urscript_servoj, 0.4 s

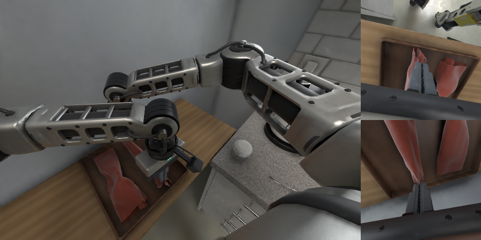R joints 89 12 -100 87 -98 65 55, 478 47 70, 19 22 -96, -39 91 13, 2. L joints 83 3 -94 107 -94 94 -52, 282 -40 68, -5 12 -99, -39 91 13, 2. Torso joints 483. Base. Head -22 45. Camera 116 -31 448, 66 -27 -71, -37 -93 0
servoj([1.5592, 0.2173, -1.7399, 1.5178, -1.7073, 1.1363, 0.9543]) # right
rq_move(251) # right
servoj([1.4477, 0.0554, -1.6422, 1.8761, -1.6334, 1.6342, -0.9034]) # left
rq_move(250) # left
set_torso([0.483])
set_base([0.000, 0.000, 0.0000])
set_head([-0.3843, 0.7847])

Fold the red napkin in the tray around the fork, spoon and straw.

servoj([1.5577, 0.2251, -1.7362, 1.5192, -1.7021, 1.1332, 0.9460]) # right
rq_move(254) # right
servoj([1.4489, 0.0455, -1.6407, 1.8588, -1.6247, 1.6405, -0.9100]) # left
rq_move(255) # left
set_head([-0.3832, 0.7847])
